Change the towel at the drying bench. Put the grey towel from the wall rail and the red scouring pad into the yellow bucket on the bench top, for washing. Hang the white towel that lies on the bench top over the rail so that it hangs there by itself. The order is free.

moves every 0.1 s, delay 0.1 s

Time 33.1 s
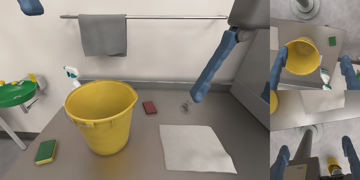C533 R548541298500600500600500494124e621511278 L446506306500600500400500505124e397482252 E503533

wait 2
L499501501500502499500
L497503502500506498500e497501497
L495505503500510497500e495502495
L493507505501515495500e493503492
L493509507502519493500e489505491
L493511509503523490500e487506489
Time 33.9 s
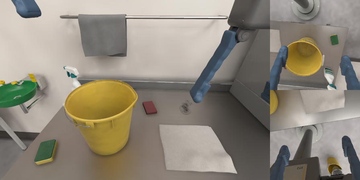C533 R548541298500600500600500494124e621511278 L444507307503600500401503515124e396483251 E503533

L494512511504526487500e485507487
L497513513507528484500e483509485
L499512515510529480500e480511484
L503510518514529477500e479513482
L506507521518528473500e478515482
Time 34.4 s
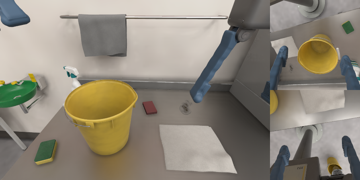C533 R548541298500600500600500494124e621511278 L442512311523597502416518551124e389486245 E503533

L508502525522525471500e477516481
L508496529526521469500e476518481
L505488533529516467500e476520482
L501482538532510467500e476522482
L493477543533503467500e476523483
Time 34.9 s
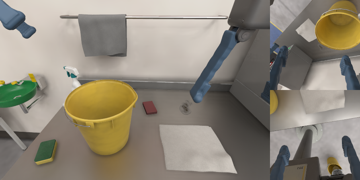C533 R548541298500600500600500494124e622511278 L445513322563576515451524584124e380493238 E503533

L483474547533496469500e477524484
L472474549532490471500e478524485
L461478550529484474500e480524485
L451484550525479478500e481524486
L445492548520476481500e483523488
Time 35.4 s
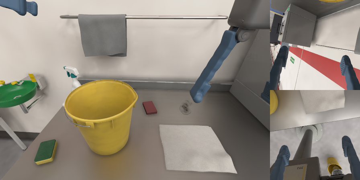C533 R548541298500600500600500494124e622511278 L438503341585529544454503589124e371502232 E503533

L441500544516475485500e484522490
L441508539511475488500e486520491
L444514534507476491500e489518493
L450518528504479493500e491515494
L458520522502482495500e493513495
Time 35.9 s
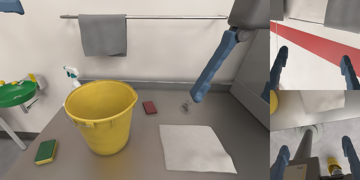C533 R548541298500600500600500494124e622511278 L414503359568499573427497568124e365511228 E503533

L467519516500486496500e494510496
L476514510499490498500e496507497
L486509506499494499500e498504498
Le499501499
hold
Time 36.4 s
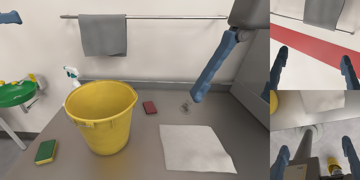C533 R548541298500600500600500494124e622511278 L400510366552495585415501552124e362515227 E503533

hold
hold
hold
Le493512501
Le488521502
Le486527503
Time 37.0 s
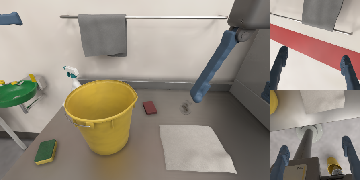C533 R548541298500600500600500494124e621511278 L400510366552495586414501552124e362516227 E503533

Le487526503
Le489525504
Le490524504
Le491523505
Le492522505
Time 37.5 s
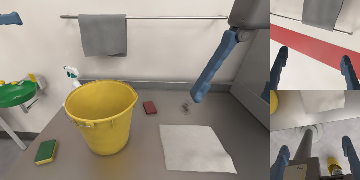C533 R548541298500600500600500494124e622511278 L400510366552495586414501552124e357527228 E503533

Le492522506
Le493522506
Le493522507
Le494522507
Le494523508
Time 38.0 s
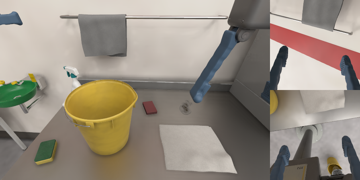C533 R548541298500600500600500494124e621511278 L400510366552495586414501552124e353536231 E503533

L500500500e494524509
Le495525510
Le496525511
Le496524511
Le497522511
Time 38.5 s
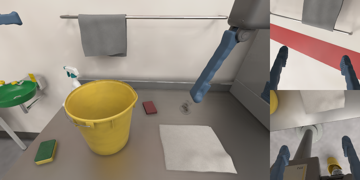C533 R548541298500600500600500494124e622511278 L400510366552495586414501552124e351546235 E503533

Le498519510
Le499516508
Le499513507
hold
Le500509505
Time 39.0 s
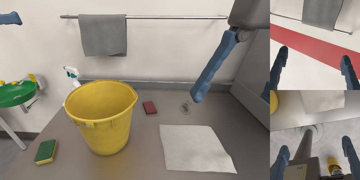C533 R548541298500600500600500494124e622511278 L400510366552495586414501552124e350554239 E503533

hold
hold
hold
hold
hold
hold
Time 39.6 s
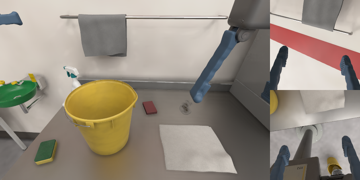C533 R548541298500600500600500494124e621511278 L400510366551495586414501552124e350556240 E503533

L501501502501500501500
L505503507502500503500
L511506514503501507500
L518510522504502512500
L525513529506502517500e505502535
L534516536508503522500e507499543
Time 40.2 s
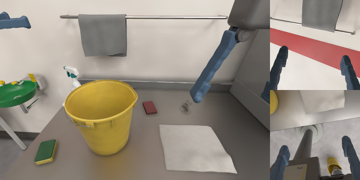C533 R548541298500600500600500494124e621511278 L404512371553496585415491553124e350557245 E503533

L544516541511504527500e511494549
L555517545513505532500e516489556
L564517547515505537500e521483559
L572515547518506542500e527476561
L577513545520506547500e533468560
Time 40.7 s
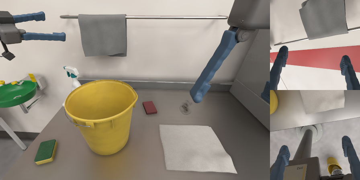C533 R548541298500600500600500494124e621511278 L425519389558507581433448553124e355554266 E503533

L579510543523507551500e539460557
L579507539525506555500e544453552
L571505538528506560500e548448545
L554505539530503566500e550444535
L531503541532501570500e549444525
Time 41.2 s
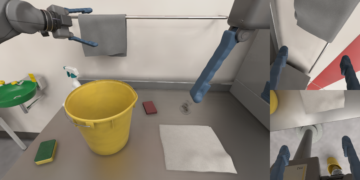C533 R548541298500600500600500494124e621511278 L457523407555523580499404529124e371538290 E503533

L511498540531499571500e546446515
L495491537529498569500e543450507
L486483532525496564500e539454502
L480476526522495558500e535459498
L479471521519495551500e531465496
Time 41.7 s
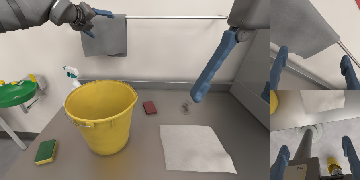C533 R548541298500600500600500494124e621511278 L460521423526528592583444494124e390516297 E503533

L480471515516495543500e526471494
L484474511512496534500
L488480506508496524500
L493487503505497514500
hold
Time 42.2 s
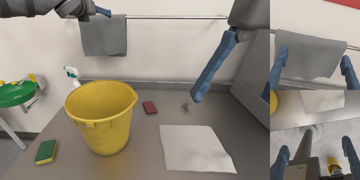C533 R548541298500600500600500494124e621511278 L453510428508518598600497493124e401505295 E503533

hold
L500500500500500500500
hold
hold
L500502507500500500466e501506506
L500503514e503512513
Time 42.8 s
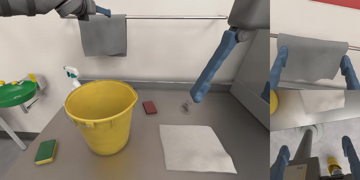C533 R548541298500600500600500494124e621511278 L452509428506517598600500494124e402504295 E503533

L500506527
L500508536
L501509543
L501509545
L501508541501500499500
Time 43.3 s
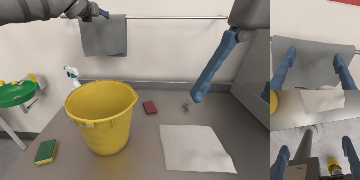C533 R548541298500600500600500494124e621511278 L452512441506518598600500494090e407510303 E503533

L500507535
L500505526
L500503518
hold
L500500504
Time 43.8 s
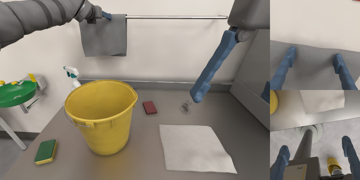C533 R548541298500600500600500494124e621511277 L452515453506517598600500494090e418517312 E503533

L500499501500500500500
hold
hold
hold
hold
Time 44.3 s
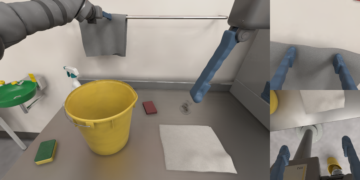C533 R548541298500600500600500494124e621511278 L452514454506517598600500494090e419518313 E503533

L500500501
hold
L500500502
hold
L500501502
